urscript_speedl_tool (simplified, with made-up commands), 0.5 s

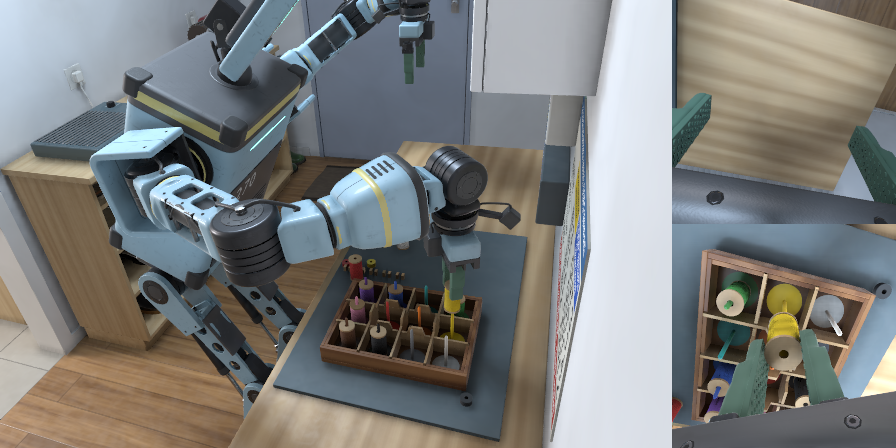R 138 606 707, 0 100 -1, 13 -1 -99, 26. L 152 442 1326, 0 100 0, 33 0 94, 110. Base. Camera 751, -5 55 83, 100 9 0

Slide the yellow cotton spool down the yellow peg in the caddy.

right: speedl(in_tool([0.000, 0.000, 0.036, 0.00, 0.01, 0.00]), a=5)
right: rq_move(214)
left: speedl(in_tool([0.000, 0.000, 0.000, 0.00, 0.00, 0.00]), a=5)
left: rq_move(0)
set_base([0.000, 0.000, 0.000])
